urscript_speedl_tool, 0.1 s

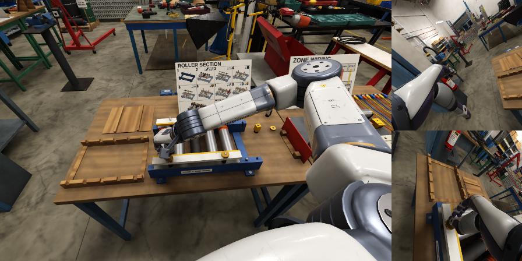R -108 515 369, 0 100 1, -85 0 52, 6, tips 28 44 120, 23 61 125, 6 69 125, -10 42 63, -21 40 57. L -530 178 89, -19 91 38, 41 42 -81, 96, tips 15 12 123, 21 -106 124, 4 -106 125, -13 -107 122, -28 -104 102. Base. Camera 663, 0 72 69, 100 0 0

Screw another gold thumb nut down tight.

speedl(in_tool([0.005, -0.019, -0.001, 0.00, 0.02, -0.65]), a=5) # right
rq_move(159) # right
set_thumb([-0.022, -0.022, -0.001]) # right
set_index([0.000, 0.000, 0.000]) # right
set_middle([0.004, -0.011, 0.006]) # right
set_ring([0.000, 0.000, 0.000]) # right
set_little([0.000, 0.000, 0.000]) # right
speedl(in_tool([0.000, 0.000, 0.000, 0.00, 0.00, 0.00]), a=5) # left
rq_move(0) # left
set_thumb([0.000, 0.000, 0.000]) # left
set_index([0.000, 0.000, 0.000]) # left
set_middle([0.000, 0.000, 0.000]) # left
set_ring([0.000, 0.000, 0.000]) # left
set_little([0.000, 0.000, 0.000]) # left
set_base([0.000, 0.000, 0.00])
